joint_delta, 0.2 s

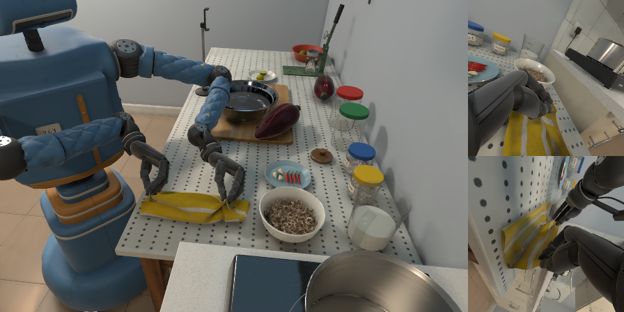R joints 97 -9 -103 100 -162 103 -147, 533 93 77, 70 -56 -44, 61 79 -2, 0, tips 15 41 124, 24 51 125, 6 51 125, -13 48 121. L joints 77 59 -83 113 0 -50 157, 674 240 74, 65 -62 -44, -70 -71 -3, 0, tips 16 -38 124, 24 -52 125, 6 -50 125, -13 -48 121. Torso joints 215. Camera 1110 -119 647, -60 52 -61, 64 77 3

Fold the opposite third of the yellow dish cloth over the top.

R487478519495517506517502t502492499i501511500m500512499r498515501 L518540490521556504446503t501505498i501489499m500486499r498482502
